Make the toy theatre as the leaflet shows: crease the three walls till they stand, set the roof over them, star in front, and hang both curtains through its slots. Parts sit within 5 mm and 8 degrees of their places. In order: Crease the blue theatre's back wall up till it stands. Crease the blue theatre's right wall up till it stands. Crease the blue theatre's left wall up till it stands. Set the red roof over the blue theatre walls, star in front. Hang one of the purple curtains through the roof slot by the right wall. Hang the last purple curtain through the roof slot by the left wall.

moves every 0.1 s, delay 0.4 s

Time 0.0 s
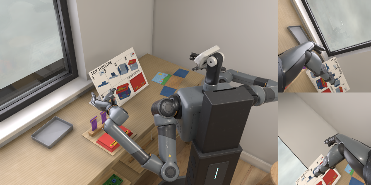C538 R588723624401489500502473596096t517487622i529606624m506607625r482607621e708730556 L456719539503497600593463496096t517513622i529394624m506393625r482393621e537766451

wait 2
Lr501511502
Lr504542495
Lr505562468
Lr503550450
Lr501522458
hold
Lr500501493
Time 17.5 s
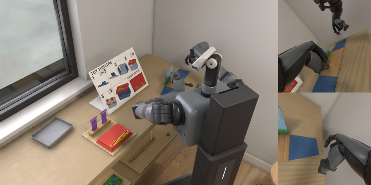C538 R605785707503599489465512593028t517516608i527577609m506544575r487540567e643746607 L568785658496587549506550413010t517467624i525441625m506441625r487460567e506758550

Lt500505501
Lt500507502
Lt500508502
L499507502t501510503
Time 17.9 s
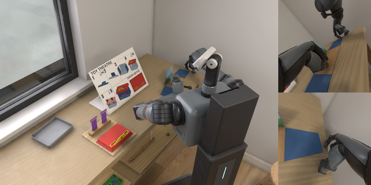C538 R605795708503599490468510594028t517516608i527577609m506544575r487540567e642749606 L569791659498587550503550414004t517461623i525441625m506441625r487460567e507759549

R498505496 L499508502t501511503
R497504493i500502502 Lt501512503
R497504493 L499509502t501513503
R498505495 Lt500514503
R498505497 Lt500515504
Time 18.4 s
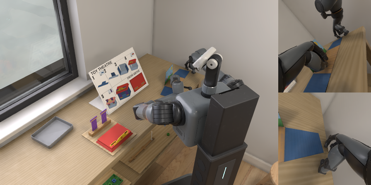C538 R605796708503600491468509594028t517516608i527576608m506544575r487540567e642750606 L569791659499586550503550414003t516460622i525441625m506441625r487460567e507759549

Lt501515504
R497504497 Lt501516504
R497502497 Lt501517503
R497499497i500497500 Lt501518503
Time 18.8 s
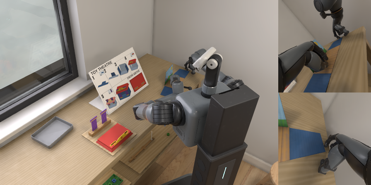C538 R604795706503600491468509594029t517516608i527578609m506544575r487540567e644752604 L569791659499586551503551414003t517461622i525441625m506441625r487460567e507759549

R496496498 Lt501518503
R495490498i500494499 Lt501519504
R495485496
R494480493i499493498 Lt501520504
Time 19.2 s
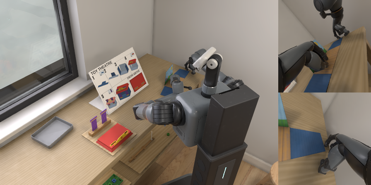C538 R604795705503600491468509594030t517516608i527581610m506544575r487540567e645752604 L569791659498586551503551414004t517461623i525441625m506441625r487460567e507759549

R492477490499498500500i499492498
R489474485499495500500i499491497e511496500 Lt502521503
R487473480499492500500
R485476475498490499500i499493499 Lt501521503
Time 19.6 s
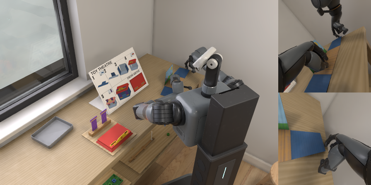C538 R604790704503600491469510595031t517516608i527581610m506544575r487540567e645751604 L569791659499586551503551414005t517463623i525441625m506441625r487460567e507759549

R485482471498489499500 L500511501t501522503
R485490468498488499500
R484497465498488500500i500498501 Lt500523503
R483500464499489500500i500501501 L501511501
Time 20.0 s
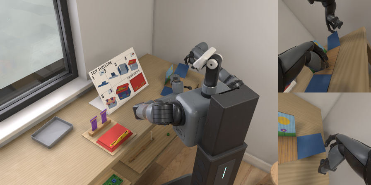C538 R601778699503600492464508593028t517516608i527577608m506544575r487540567e650750604 L569791659499586551503551414006t517463623i525441625m506441625r487460567e507759549

R483507464499489500500i500502501 Lt499523503
R484516468499489500500i500502501 Lt499524503
R485524472499490500500i500503501
R488529479499490500500
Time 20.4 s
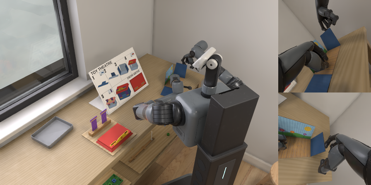C538 R594771685505600492450509586026t517516608i526572608m506544575r487540567e654752601 L569791659499586551504551414006t518463623i525441625m506441625r487460567e507759549

R491532485499490500500i500503500
R494530491499491500500 Lt500524502
R496526495499493500500 L499512500
R498521499
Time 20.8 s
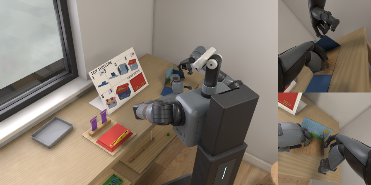C538 R587777671506600493437510577027t517516608i526574609m506544575r487540567e658758596 L569790660499586551504551414007t517464623i525441625m506441625r487460567e507759549

R499519500i500502501 Lt499518503i500496501
R501515501 Lt499504501i500497501m500502499r500500499
R501511502 Lt499496499i500499500m500504498r500500497
R501509502i500502502 Lt500492498i500502499m500506497
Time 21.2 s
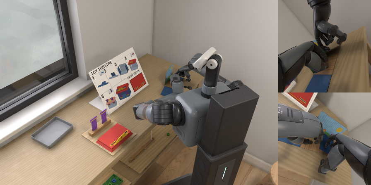C538 R584788666507600494428510569028t517516608i527576608m506544575r487540567e659762592 L569791659498586551504551414004t518463622i524445623m506441625r487460567e507759549

Ri500503502 Lr500500497
Ri500503503 Lt500498500i500502500r500500497
Ri500504503 Lt500500501i500501500m500499501r500500497
Lt500502501i500499500m500498501r500500497
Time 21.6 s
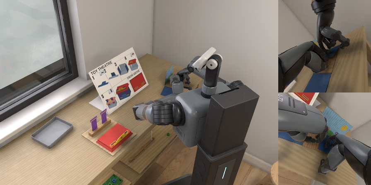C538 R584792665507600493427510568028t517516608i527576608m506544575r487540567e659763591 L569792659499587550503550414000t518459620i524446623m506443624r487460565e507760549

Ri500504503 Lt499504501m500497501r500500497
R501505501i500505503 Lt499506502i500498501m500497501r500499498
R501500501 Lt499507503i500497501r500499500
R501491501i500505503 Lt499506503r500499501
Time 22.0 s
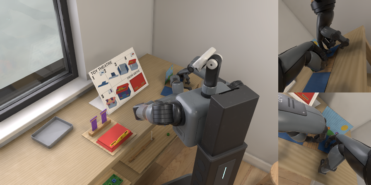C538 R584793666507600494427509568028t517516608i527576608m506544575r487540567e659763591 L569792659499586550503550414000t518456620i524446623m506446622r487460561e507760549

R500476501 Lt499506502
R500462501i500499500 Lt499507502r500500501
R500452501i500497498 Lt499508503m500499501r500501502
R501451501 L499503501t499509503i500497501r500501502
R500464501 L499494501r500500502
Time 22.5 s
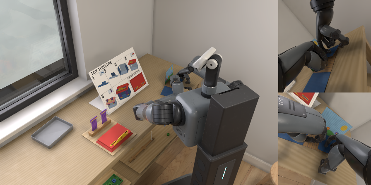C538 R584791665507599493427510568030t517516608i527580611m506544575r487540567e659763591 L569792659499586550503550414000t518456620i524445623m506443623r487459559e507760549

R501482501500499500500 L499483501r500500502
R503492501501495502500 L500477501
R506496501503490504500 L499477497t500505501i500496501m500496500r500501504
R508498500504487506500 L491485484498499500500t500509500i501491500m500491500e485495496
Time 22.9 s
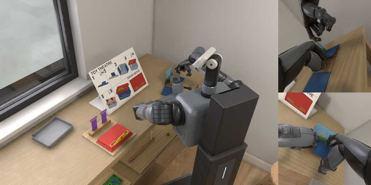C538 R584772665507599493428510568029t517516608i527578609m506544575r487540567e658757597 L569792659499586550503550414000t518456621i524445623m506442624r487459561e507760549

R509499501504485507500 L482494471495497500500t500508500i501492500
R509499501504485507500 L477498462493496500500r500500501
R509498502504486506500 L475498459493496500500
R508498501503488505500 L475498459493496500500e474503477
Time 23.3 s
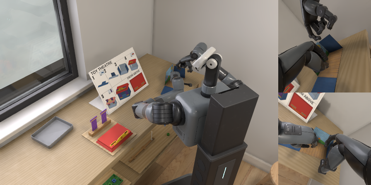C538 R585767666505600495422507563029t517516608i527578609m506544575r487540567e659755597 L569784659499587550503550413008t517465623i525441624m506441624r487460564e506758550

R505499501502491504500 L476498461493496500500e476500478
R502500501501495502500 L480498468494496500500e481500482
R501500500 L486499477495497500500
L493500488
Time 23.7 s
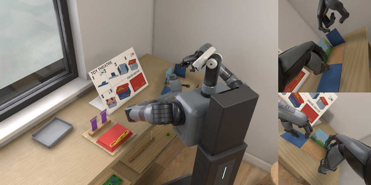C538 R589766667496600502410495544029t517516608i527578609m506544575r487540567e664756594 L560782644497590543508543410023t517473623i525433624m506433624r487460566e495759542

L498500496
hold
hold
hold
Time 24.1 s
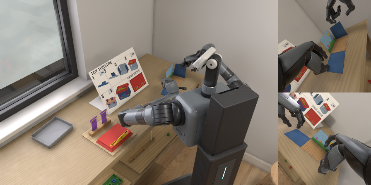C538 R590766667492600503407491536029t517516608i527578609m506544575r487540567e664757594 L551781630495594535513535407023t517473623i525433624m506433624r487460567e487759534

Rt514508504i501506502m500500505r500500501
Rt536526502i502528506m500511531r500499515
Rt548547491i505553496m500554549r499526546
Rt536562474i505551487m500596526r494576545
Rt505563464m500593491r492596515
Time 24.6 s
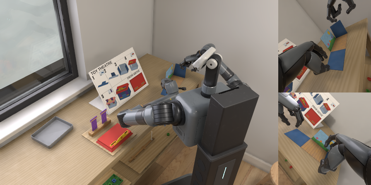C538 R590766667492600503407491536029t517516608i527578609m506544575r487540567e664757593 L551781629495594534513534407023t517473623i525433624m506433624r487460567e486759533

Rt488542474i502513489m500554476r493576482
Ri501506494m500516488
Rt491506497m500505495
R501502500r500503496
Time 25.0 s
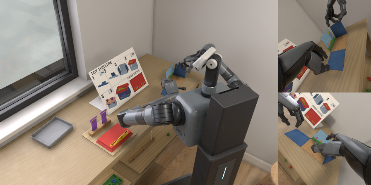C538 R590766667492600503407491536037t571561601i532629608m506598626r485568616e664757593 L551781629495594534513534407023t517473623i525433624m506433624r487460567e486759533

R505512498r500502497 L500503501
R511523496 L501506502
R516535495r500501498 L502510502
R520542494r500502497 L501512502
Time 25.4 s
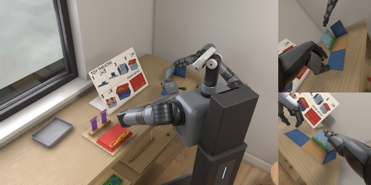C538 R590766667492600503407491536028t560602575i533643596m506651603r478644598e664757593 L551781629495594534513534407023t517473623i525433624m506433624r487460567e486759533

R521545494r500502497 L501513501
R519542495 L500512500
R515537497 L500510500
R511530499 L500509500
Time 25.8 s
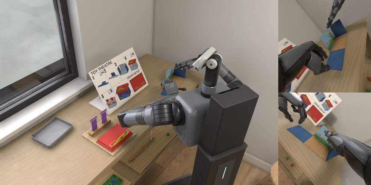C538 R594775666492600503407491536028t558603574i533643596m506653601r478643599e667760589 L551783630495594534513534407023t517473623i525433624m506433624r487460567e487760533

R507525500r500503497 L500508500
R505521500 L500506500
R503518500r500503496 L500505500
R501514501r500502497 L500506500
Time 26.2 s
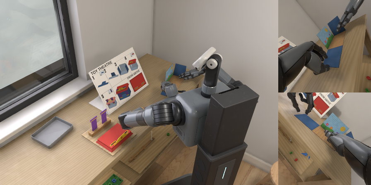C538 R602793664492600503407491536028t558603574i533643596m506653601r478642600e671765580 L551789630495594534513534407023t517473623i525433624m506433624r487460567e488762532

R500511500r500500499 Lt500502501
Rr500499501
Ri500498502r500498503 Lt500504501
Rm500496505 Lt501505501
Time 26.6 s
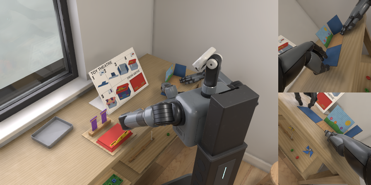C538 R605802664491600504407490536030t558603574i533643596m506655598r478645597e671767577 L551791630495594534513535407022t517472623i525433624m506433624r487460567e488763532

Ri500497503m500495506r500497503
R500508501m500495507r500497503 L500504504t501506501
R500509501i500497503m500495507 L501503506
Ri500497504m500493508r500497503 L502503507t501506501e502497505
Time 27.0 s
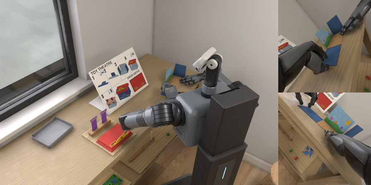C538 R605803664489599505407488536031t558603574i534645594m506657597r478646595e671768576 L552791630495594534513535407021t516471623i525433624m506433624r487460567e488763532

Rm500494507 L503504507
Rm500494507r500497503 L502504506t502503501
Ri500496504m500492509r500497504 L501504504
L501502504t502502501
